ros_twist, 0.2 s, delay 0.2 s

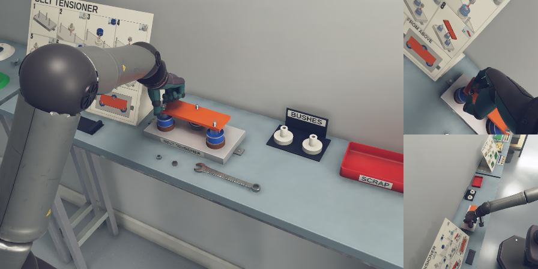R 619 78 957, -3 -1 -100, 97 25 -3, 9, tips 18 30 107, 18 65 108, 6 43 73, -10 41 65, -21 39 59. Base. Camera -100 -523 1641, 64 43 -64, 52 -85 -6

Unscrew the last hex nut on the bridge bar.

twist: {linear: {x: -0.004, y: 0.000, z: 0.001}, angular: {x: -0.02, y: 0.00, z: -1.82}}
gripper: {position: 0.010}
thumb: {thumb_x: 0.000, thumb_y: 0.000, thumb_z: 0.000}
index: {index_x: 0.000, index_y: 0.000, index_z: 0.000}
middle: {middle_x: 0.000, middle_y: 0.000, middle_z: 0.000}
ring: {ring_x: 0.000, ring_y: 0.000, ring_z: 0.000}
little: {little_x: 0.000, little_y: 0.000, little_z: 0.000}
cmd_vel: {linear: {x: 0.000, y: 0.000}, angular: {z: 0.00}}
